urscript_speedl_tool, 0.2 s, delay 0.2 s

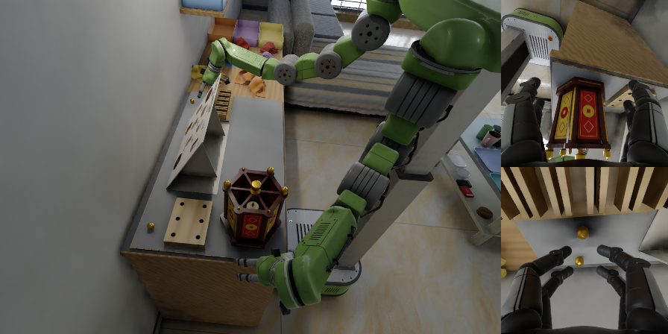R -167 764 1166, -34 94 4, -11 0 -99, 37, tips 18 -26 146, 18 27 147, -18 26 146, -18 -26 146. L 101 709 298, -10 87 49, -98 0 -20, 126, tips 18 74 147, 18 -74 147, -18 -74 147, -18 74 147. Base. Camera 1645, 6 74 67, 100 -8 0

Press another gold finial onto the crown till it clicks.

speedl(in_tool([0.017, -0.005, 0.043, 0.00, 0.00, 0.00]), a=5) # right
rq_move(180) # right
set_thumb([0.000, 0.000, 0.000]) # right
set_index([0.000, 0.000, 0.000]) # right
set_middle([0.000, 0.000, 0.000]) # right
set_ring([0.000, 0.000, 0.000]) # right
speedl(in_tool([0.000, 0.000, 0.000, 0.00, 0.00, 0.00]), a=5) # left
rq_move(0) # left
set_thumb([0.000, 0.000, 0.000]) # left
set_index([0.000, 0.000, 0.000]) # left
set_middle([0.000, 0.000, 0.000]) # left
set_ring([0.000, 0.000, 0.000]) # left
set_base([0.000, 0.000, 0.00])
